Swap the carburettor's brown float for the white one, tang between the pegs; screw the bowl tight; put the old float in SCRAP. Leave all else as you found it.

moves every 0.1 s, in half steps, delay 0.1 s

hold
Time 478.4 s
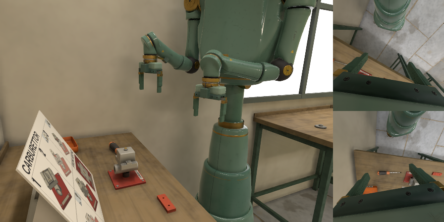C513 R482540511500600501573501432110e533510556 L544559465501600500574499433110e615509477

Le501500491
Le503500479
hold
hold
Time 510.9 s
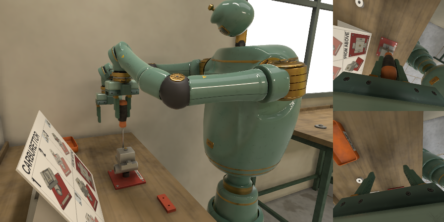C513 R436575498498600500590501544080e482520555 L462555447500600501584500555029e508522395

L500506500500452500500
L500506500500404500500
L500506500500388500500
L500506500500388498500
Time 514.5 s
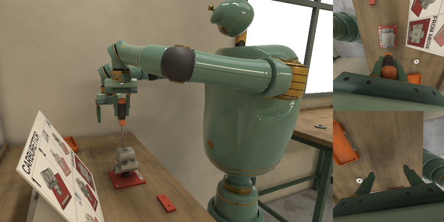C513 R436575498499600500590501544080e482520555 L461553445499600499400499493029e509505391

L502500502500610500500
L500498500500610500500e500524502
L502498500500610500500
L502500502500610500500
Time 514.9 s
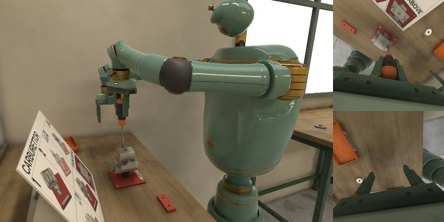C513 R436575498499600500590501544080e482520555 L461553445499600500429500570029e508511392

L502500502500610500500
L502498502500610500500
L502500500500612500500
L502500500500612500500e500516506
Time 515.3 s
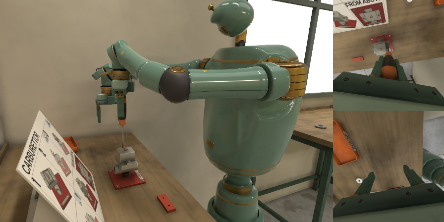C513 R436575498499600500590501544080e482520555 L461553446499600501506500600029e508518394

L502498500500610500500e500502502
L504500500500602500500e500494496
L504508500500562500500
L502514500500520500500
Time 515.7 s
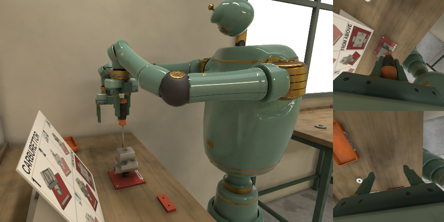C513 R436575498499600500590501544080e482520555 L461553447500600501578500562029e508520395

L500510500
L502506500500500500500
hold
hold
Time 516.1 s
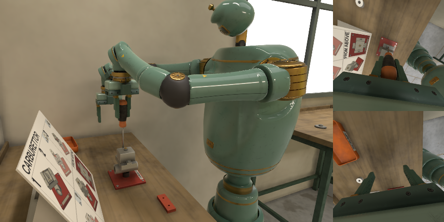C513 R437575498498600500590501544080e482520555 L462555447500600501584500555029e508521395

L500506500500452498500
L500504500500404500500
L500504500500388500500
L500504500500388498500
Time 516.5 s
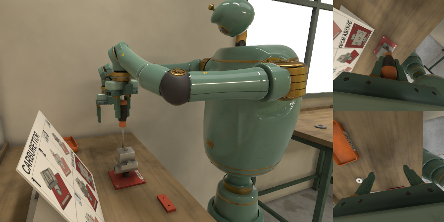C513 R437575498498600500590501544080e482520555 L461555447499600501560500580029e508518393

L498504500500388498500
L500504500500386500500
L500504500500386500500
L500504500500386500500
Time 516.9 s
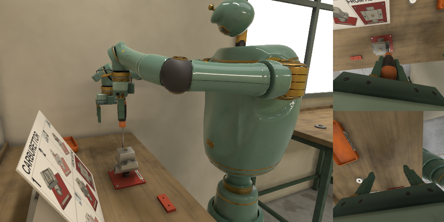C513 R436575498498600500590501544080e482520555 L461554446499600500479500598029e508510392

L500504500500386500500
L502504500500388500500
L502504500502388500500
L502504500502386500500
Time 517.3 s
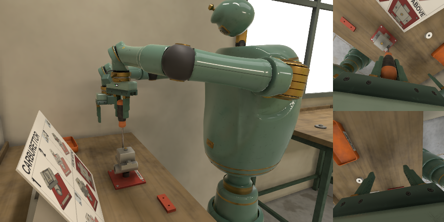C513 R436575498498600500590501544080e482520555 L461554445499600499412500548029e509502392

L502504500500386500500
L502504500500388500500
L502506500500388500500
L502506500500386500500e507462516
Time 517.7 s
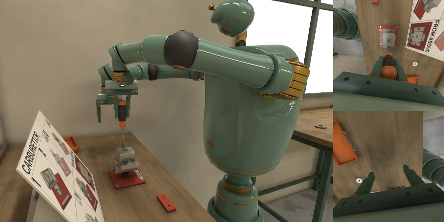C513 R436575498498600500590501544080e482520555 L462554445499600499406499465029e511495392

L502506502500386500500
L502506502500386500500
L500504500500386500500e506478512
L500504500500388500500e502492506
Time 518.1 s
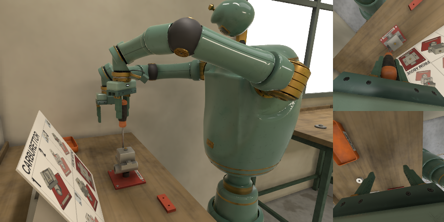C513 R437575498498600500590501544080e482520555 L463554445500600499465499406029e512487395

L502504500500388500500e500500500
L502504500500394500500e500500500
L502496500500434500500
L500488500500484500500
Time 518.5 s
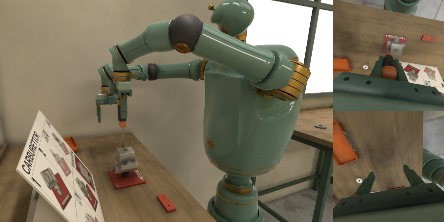C513 R436575498498600500590501544080e482520555 L463554446501600499546499411029e513485396

L500488500500542500500
L502494500500590500500
L500498498500608500500
L500500498500610500500
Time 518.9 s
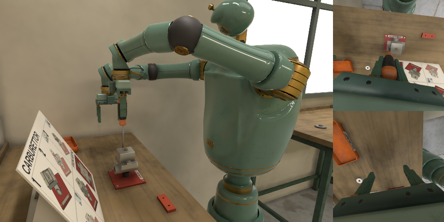C513 R436575498499600500590501544080e482520555 L463553446501600499521499402029e512487395

L500500498500610500500
L500498500500610500500
L500498502500610500500
L500500502498610500500
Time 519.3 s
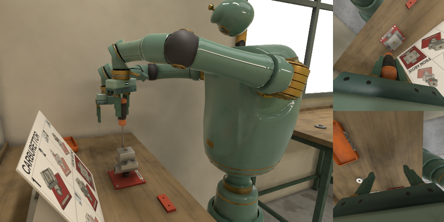C513 R436575498499600500590501544080e482520555 L462553445500600499440500420029e510496392

L500500500498610500500
L500500500500612500500
L500500502500612500500
L502500500500610500500
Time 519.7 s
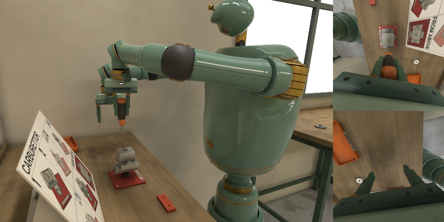C513 R436575498499600500590501544080e482520555 L461553445500600499400500493029e509504392

L502498502500610500500
L500498502500610500500e500524502
L502500502500610500500
L502500502500610500500
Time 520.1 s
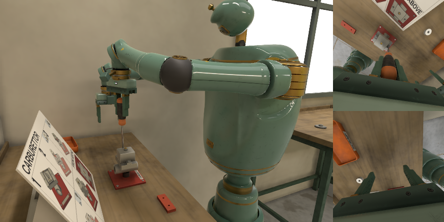C513 R436575498499600500590501544080e482520555 L461553446499600500429500570029e508511393

L502500502500610500500
L502500500500612500500
L502498500500612500500
L502498500500610500500e500516506
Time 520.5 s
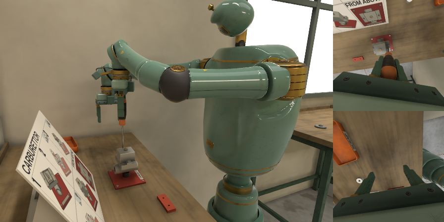C513 R436575498499600500590501544080e482520555 L461553446499600500507500600029e508518394

L502500500500610500500e500504502
L502500500500602500500e500504502
L502508500500562500500
L502516502500522500500
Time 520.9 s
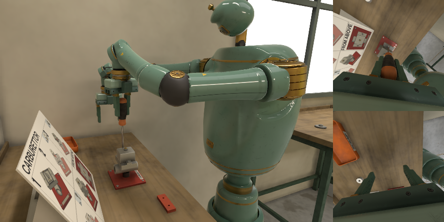C513 R436575498499600500590501544080e482520555 L461553447500600501578500562029e508520395

L502510502
hold
hold
L500504500500450500500
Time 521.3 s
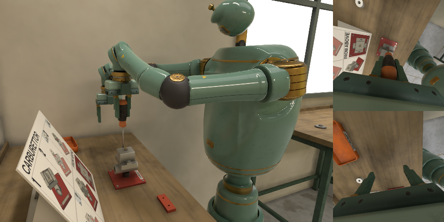C513 R436575498498600500590501544080e482520555 L462554447500600500584500554029e508522396

L500504500500404500500
L500504498500388500500
L500504498500386500500
L500504500500386500500
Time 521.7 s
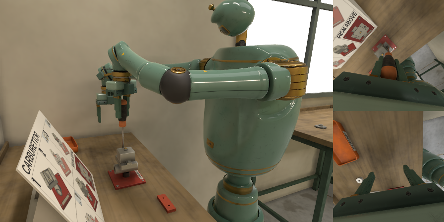C513 R437575497498600500590501544080e482520555 L461554447499600501541500591029e508517394

L500504500500388500500
L500506500500388500500
L500506500500386500500
L500504500502386500500
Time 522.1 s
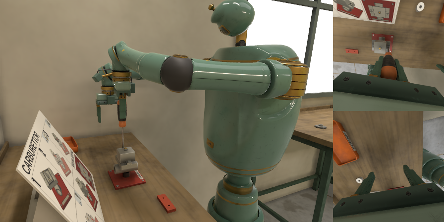C513 R437575497498600500590501544080e482520555 L461554446499600500459500591029e508509392

L500504500502386500500
L500504500502386500500
L502504500500388500500
L502504500500388500500
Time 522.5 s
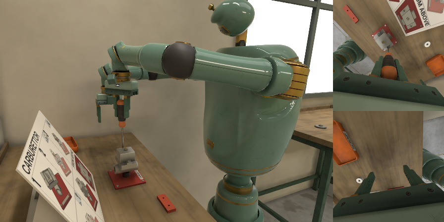C513 R437575497498600500590501544080e482520555 L461554445499600499404500528029e509501392

L502504500500388500500
L502504500500386500500
L502504502500386500500
L502504502500386502500
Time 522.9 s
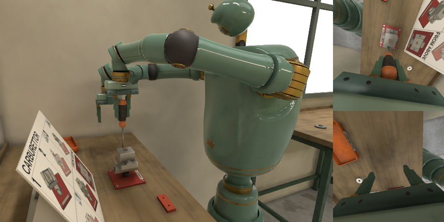C513 R436575498498600500590501544080e482520555 L462554445500600499416499446029e511494393

L502506500500386502500
L502506500502388500500
L500506500500388500500e504482512
L500506502500386500500e504490506
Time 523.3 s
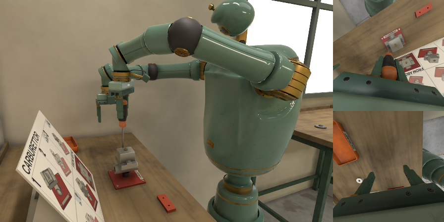C513 R437575498498600500590501544080e482520555 L463554445501600499486499401029e512487395

L502504502500394500500e500500500
L502496500500434502500
L502488500500484500500
L500486500500542500500
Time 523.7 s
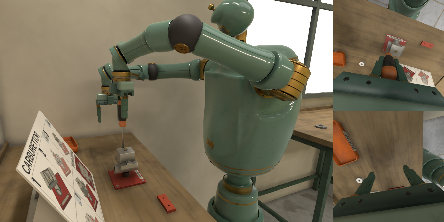C513 R436575498499600500590501544080e482520555 L463554446501600499553499415029e513485396

L500494500500590500500
L500500498500608500500
L500500498500610500500
L500498498500610500500
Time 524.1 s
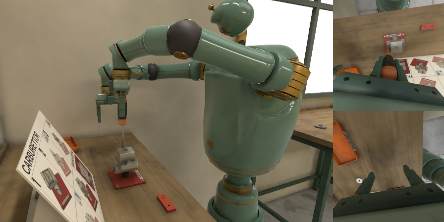C513 R436575498499600500590501544080e482520555 L463553446501600499500499400029e512490394

L500498500500610500500
L500500500498610500500
L500500500498610500500
L500500502500612500500
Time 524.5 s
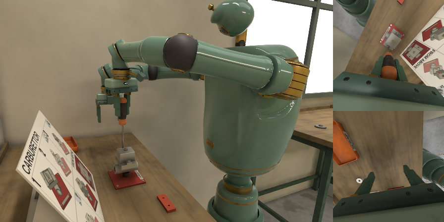C513 R436575498499600500590501544080e482520555 L462553445500600498418499442029e510500391

L500500502500610500500
L500500500500610500500
L500498500500610500500
L502498502500610500500
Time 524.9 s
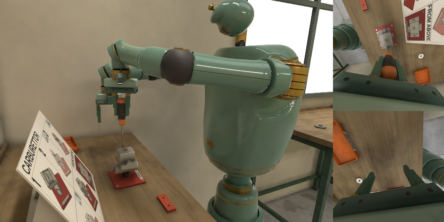C513 R436575498499600500590501544080e482520555 L461553445499600499401499514029e509506392

L502500502500612500500
L502500502500612500500
L502500502500610500500
L502500502500610500500
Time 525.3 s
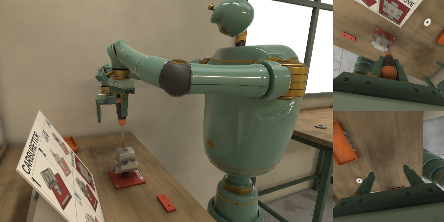C513 R436575498499600500590501544080e482520555 L461553446499600500446500584029e508514393

L502498502500610500500
L502498500500610502500e500516504
L502500500500610502500e500506500
L502498500500610500500e500502502
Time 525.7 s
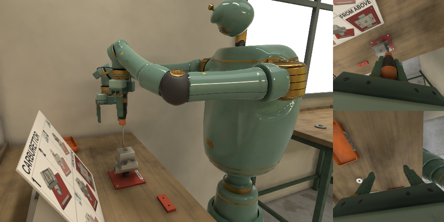C513 R436575498499600500590501544080e482520555 L461553447499600501528500596029e508519395

L502500500500602500500e500502500
L502508500500564500500
L502514500
L502510502500504500500
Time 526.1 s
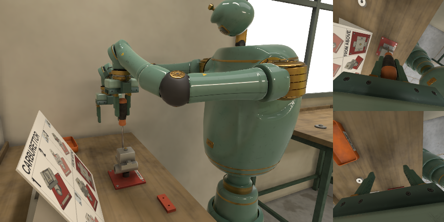C513 R436575498499600500590501544080e482520555 L461554447500600501583500556029e508521395

hold
hold
hold
L500504500500452500500
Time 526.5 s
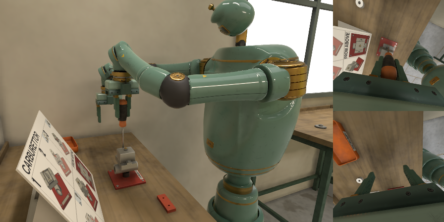C513 R436575498498600500590501544080e482520555 L462554447500600501584500554029e508521395

L500506498500404500500
L500506498500388500500
L500504498500386500500
L500504498500386498500
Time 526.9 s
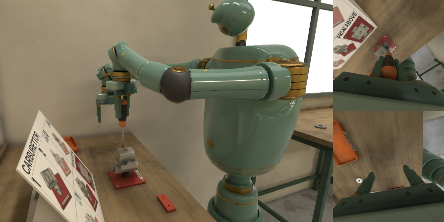C513 R437575498498600500590501544080e482520555 L461554447499600501542500591029e508516393

L500504500500386498500
L502504500500388500500
L502504500500388500500
L502506500500386500500
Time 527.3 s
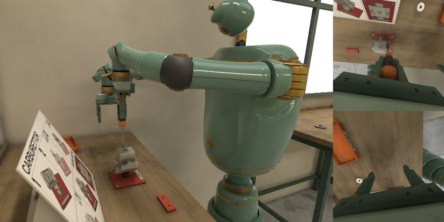C513 R436575498498600500590501544080e482520555 L461554446498600500458500591029e509508392

L502506500500386500500
L502506500502386500500
L500506500502388500500
L500506500502388500500
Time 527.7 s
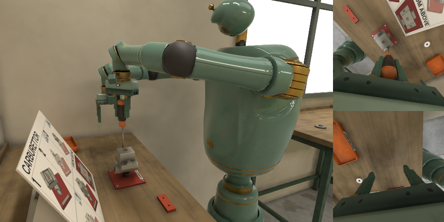C513 R437575498498600500590501544080e482520555 L461554445499600499402499517029e510499392

L500506502500386500500
L502506502500386500500
L502506500500388500500
L502506500502388500500e508464512
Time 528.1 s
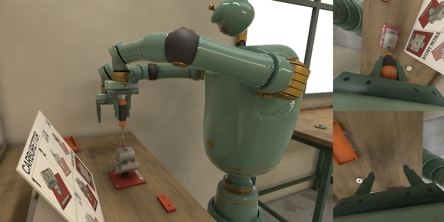C513 R437575498498600500590501544080e482520555 L462554445500600498416499446029e511493393

L502506500500386500500
L502506502500386500500e506476512
L500506502500386500500e504488506
L500506502500386500500e500496506
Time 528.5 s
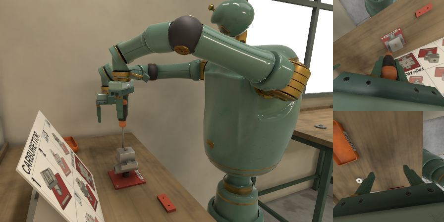C513 R436575498498600500590501544080e482520555 L463554445501600499486499401029e513486396

L500504500500396500500e500502500
L502496500500436500500
L502490500500484502500
L502488500500542500500
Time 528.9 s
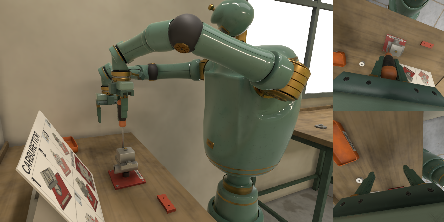C513 R436575498499600500590501544080e481520555 L463554446501600500553499415029e513484396

L502492500500588500500
L500498498500608500500
L500500498500610500500
L500500498500610500500
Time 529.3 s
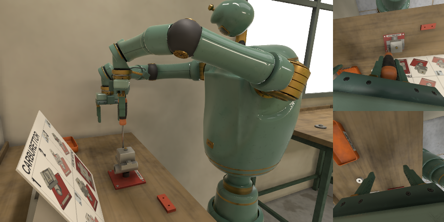C513 R436575498498600500590501544080e482520555 L463553446501600499500499400029e512489394

L500500500500610500500
L500500500500610500500
L500500500498610500500
L500500500498610500500
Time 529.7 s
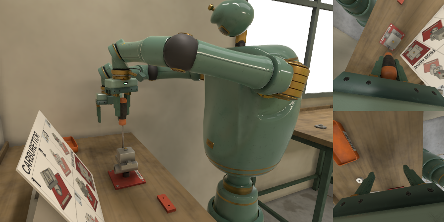C513 R436575498498600500590501544080e482520555 L462553445500600499425500434029e510498391

L500498502500612500500
L500498502500610500500
L500500500500610500500
L500500502500610500500
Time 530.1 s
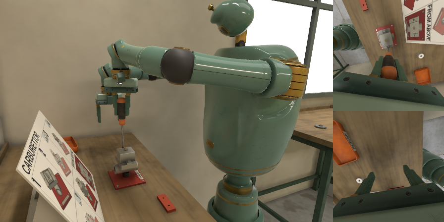C513 R436575498499600500590501544080e482520555 L461552445499600499401500514029e509506392

L502500502500610500500
L502500502500610500500e498524506
L502500502500612500500
L502498502500612500500
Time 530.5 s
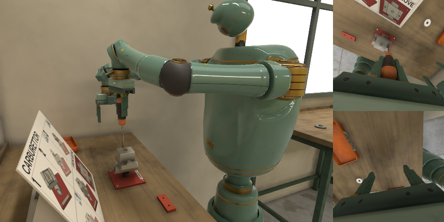C513 R436575498499600500590501544080e482520555 L461553446499600500445500584029e508513393

L502498502500610500500
L502500500500610500500
L502500500500610500500e500516506
L502498500500610500500e500504502
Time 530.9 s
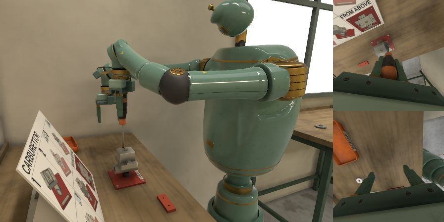C513 R436575498499600500590501544080e482520555 L461553447500600500528500596029e508519395

L502500500500602500500e500502500
L502508502500562500500e502504496
L502514500500522500500e502504496
L502510500e502504496
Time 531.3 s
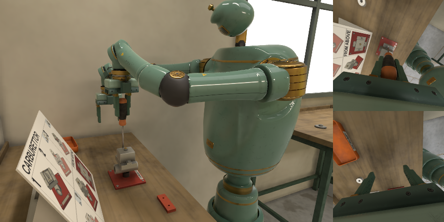C513 R436575498499600500590501544080e481520555 L461554447500600500583500556029e508520395

Le500502500
L500506500
hold
L502506500500490500500
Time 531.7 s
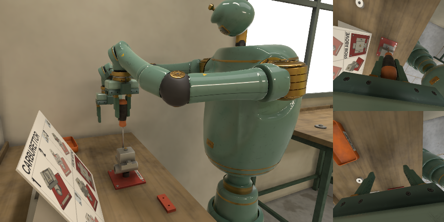C513 R436575498498600500590501544080e482520555 L461554447500600500584500554029e508520395

L502506500500450500500
L500506500502410500500
L500506500502392500500
L500506500500386500500
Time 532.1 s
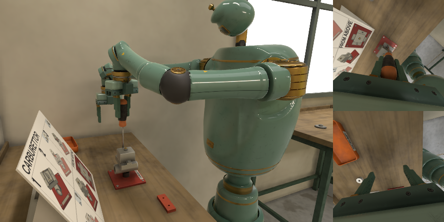C513 R437575497498600500590501544080e482520555 L461554447499600501560500580029e508517394

L500506500500386498500
L500506498500386498500
L500506500500386500500
L502506500500386500500
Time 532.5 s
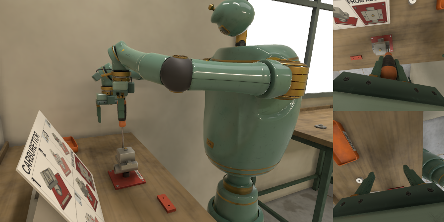C513 R436575498498600500590501544080e482520555 L461554446499600500468500595029e509507392

L502506500500388500500
L500506498502388500500
L500506500502386500500
L502506500500386500500
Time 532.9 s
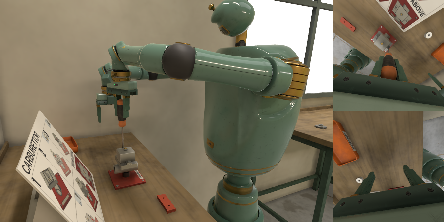C513 R437575498498600500590501544080e482520555 L461554445499600499412499548029e509502391

L502506502500386500500
L502506502500386500500
L500506502500388500500
L500506500502386500500
